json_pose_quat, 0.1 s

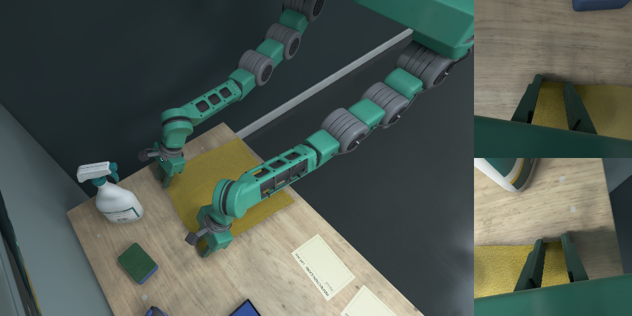R 754 -85 887, 43 1 -90, 2 -100 0, 29. L 775 174 888, 42 -8 -91, -20 -98 0, 37. Camera 848 433 1684, -36 -45 -82, -78 62 0
{"right": {"position": [0.754, -0.085, 0.887], "rotation": [0.004, -0.976, -0.010, -0.219], "gripper": 0.029}, "left": {"position": [0.775, 0.174, 0.888], "rotation": [0.020, 0.971, -0.096, 0.217], "gripper": 0.037}}

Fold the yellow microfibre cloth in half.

{"right": {"position": [0.754, -0.085, 0.884], "rotation": [0.001, -0.976, -0.010, -0.216], "gripper": 0.021}, "left": {"position": [0.773, 0.174, 0.883], "rotation": [0.020, 0.972, -0.096, 0.216], "gripper": 0.030}}
